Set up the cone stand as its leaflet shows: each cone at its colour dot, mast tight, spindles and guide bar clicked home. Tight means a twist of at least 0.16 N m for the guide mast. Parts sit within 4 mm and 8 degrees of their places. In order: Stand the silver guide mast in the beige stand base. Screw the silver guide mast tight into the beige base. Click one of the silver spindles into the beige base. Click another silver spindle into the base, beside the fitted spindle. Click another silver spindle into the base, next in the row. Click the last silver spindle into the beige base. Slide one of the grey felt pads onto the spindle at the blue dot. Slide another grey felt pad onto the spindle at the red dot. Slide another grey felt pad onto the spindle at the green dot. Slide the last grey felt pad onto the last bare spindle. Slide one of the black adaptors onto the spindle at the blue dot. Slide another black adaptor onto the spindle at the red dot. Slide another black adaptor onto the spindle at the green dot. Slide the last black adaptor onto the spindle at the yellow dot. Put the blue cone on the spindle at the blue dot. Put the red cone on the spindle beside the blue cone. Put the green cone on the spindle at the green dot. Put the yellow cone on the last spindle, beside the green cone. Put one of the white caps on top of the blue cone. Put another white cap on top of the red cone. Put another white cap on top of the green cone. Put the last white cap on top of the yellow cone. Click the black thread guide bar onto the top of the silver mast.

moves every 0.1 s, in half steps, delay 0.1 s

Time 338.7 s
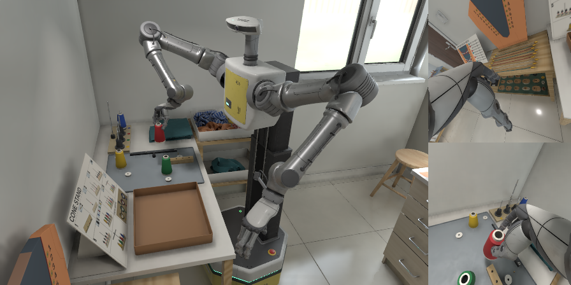C529 R428675613480594472420501560024t514522634i517576636m507548567r489547560e421566651 L535682425500600500566500575104t509510633i525388635m506387635r489387631e605568467

R422492569e533512655
R421492571e542534663
R421492573e552538648
R421492573e555528617
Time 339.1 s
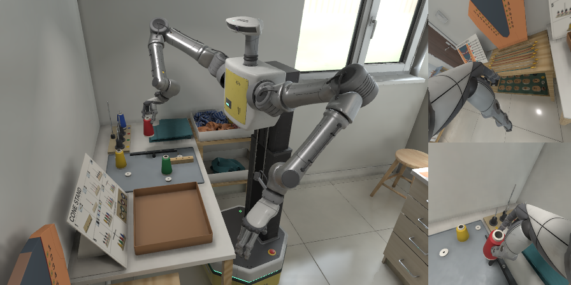C529 R410674627480594473420501560024t514522634i517576636m507548567r489547560e428567685 L535682425500600500566500575104t509510633i525388635m506387635r489387631e605568467

R421492571e554526595
R422492569e550522576
R422492569e542514554
R422492569
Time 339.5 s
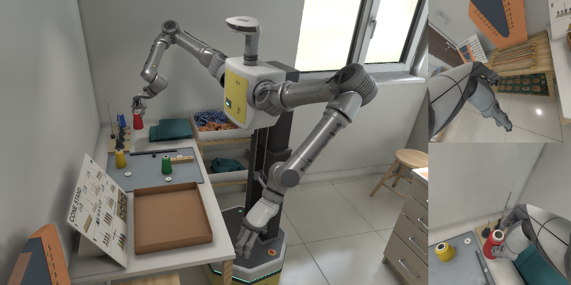C529 R395673641480594473420501561024t514522634i517576636m507548567r489547560e440573707 L535682425500600500566500575104t509510633i525388635m506387635r489387631e604568467

R423492570e529516537
R424492573
R426492577
R431490577
